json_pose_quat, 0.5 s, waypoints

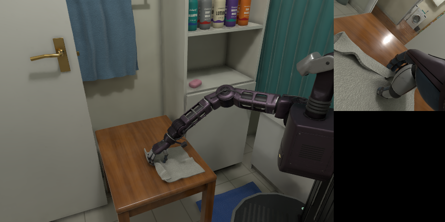R 626 34 518, 7 7 -99, 72 69 10, 47, tips 13 11 105, 18 70 105, 4 72 105, -10 70 102, -23 69 93. Camera 239 829 1299, 34 -80 -49, -92 -38 -2
{"arm": {"position": [0.626, 0.034, 0.518], "rotation": [0.020, 0.392, 0.919, 0.047], "gripper": 0.047, "thumb": [0.013, 0.011, 0.105], "index": [0.018, 0.070, 0.105], "middle": [0.004, 0.072, 0.105], "ring": [-0.010, 0.070, 0.102], "little": [-0.023, 0.069, 0.093]}}

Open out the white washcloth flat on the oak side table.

{"arm": {"position": [0.631, 0.038, 0.517], "rotation": [0.017, 0.392, 0.919, 0.041], "gripper": 0.035, "thumb": [0.013, 0.016, 0.104], "index": [0.018, 0.064, 0.105], "middle": [0.004, 0.063, 0.105], "ring": [-0.010, 0.060, 0.102], "little": [-0.023, 0.061, 0.091]}}
